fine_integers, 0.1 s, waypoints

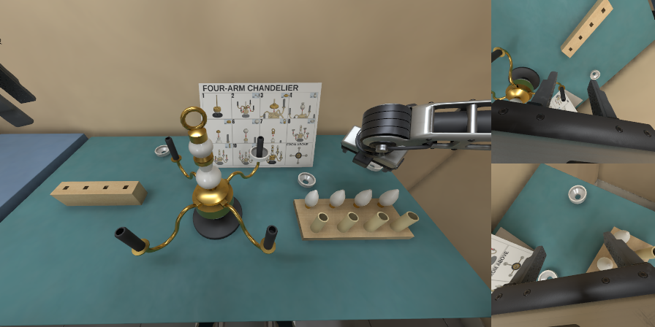R 448 -331 161, 44 -47 -77, -73 -69 1, 95. L 366 353 355, 20 8 -98, 84 49 21, 50. Base. Head 0 46. Camera 120 0 477, 70 0 -72, 0 -100 0
44842,-33082,16137,24969,-10757,9031,9497,36567,35288,35496,14964,25997,2534,5049,0,0,0,-14,7999

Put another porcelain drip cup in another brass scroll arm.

49830,-42089,12137,22832,-12997,8775,9497,36521,35233,35530,15101,25946,2483,5049,-19,2,-1,7,7969
